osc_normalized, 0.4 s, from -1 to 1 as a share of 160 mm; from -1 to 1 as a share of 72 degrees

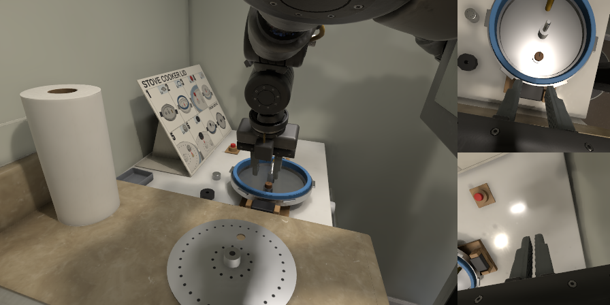R 579 -257 161, 0 0 -100, 0 -100 0, 6. L 462 158 120, 2 -34 -94, -100 -9 1, 34. Base. Camera 360 645 391, 33 -84 -43, -92 -38 4

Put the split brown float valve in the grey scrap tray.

[0.000, 0.000, 0.000, 0.000, 0.000, 0.000, 0.85, 0.006, -0.287, -0.179, -0.045, -0.004, 0.005, 0.39, 0.000, 0.000, 0.000]
